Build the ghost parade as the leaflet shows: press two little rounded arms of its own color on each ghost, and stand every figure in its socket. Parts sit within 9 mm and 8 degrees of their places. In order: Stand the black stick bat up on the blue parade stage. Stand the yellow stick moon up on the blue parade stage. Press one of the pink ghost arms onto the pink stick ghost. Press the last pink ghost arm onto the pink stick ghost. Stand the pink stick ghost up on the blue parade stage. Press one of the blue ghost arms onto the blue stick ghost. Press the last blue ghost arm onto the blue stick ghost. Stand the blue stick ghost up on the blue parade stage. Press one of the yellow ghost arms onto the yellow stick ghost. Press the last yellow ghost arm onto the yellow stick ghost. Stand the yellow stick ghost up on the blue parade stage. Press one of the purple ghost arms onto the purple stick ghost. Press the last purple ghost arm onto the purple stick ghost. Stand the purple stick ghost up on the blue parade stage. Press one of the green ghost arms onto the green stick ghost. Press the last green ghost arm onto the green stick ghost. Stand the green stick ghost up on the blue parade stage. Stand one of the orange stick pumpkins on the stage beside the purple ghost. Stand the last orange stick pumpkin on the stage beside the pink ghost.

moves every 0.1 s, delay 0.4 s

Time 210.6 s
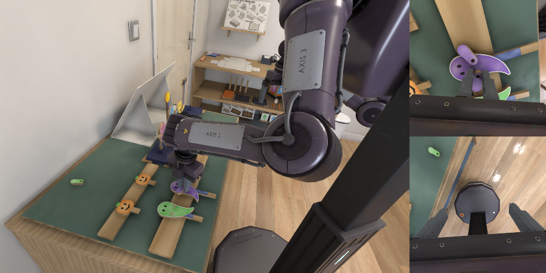C534 R583589457500600500594500533110e650565404 L497637368501600500581499441015e541542310

L502501500
L502501500
L502502500
hold
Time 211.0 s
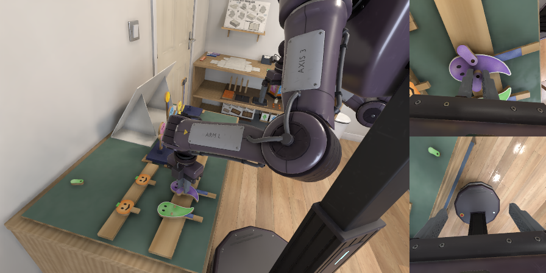C534 R583589457500600500594500533110e650565404 L497638368501600500581499441015e541542310

L501501499
hold
L501501499
L501501499
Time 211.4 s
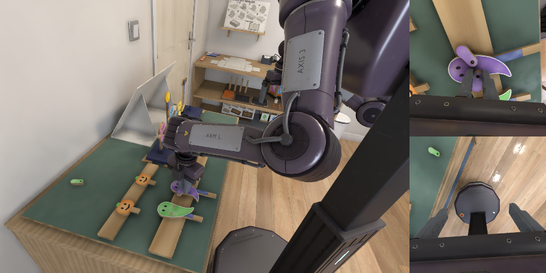C534 R583589457500600500594500533110e650565404 L497639369501600500581499441015e540543311

L501502499
hold
L501499500
hold
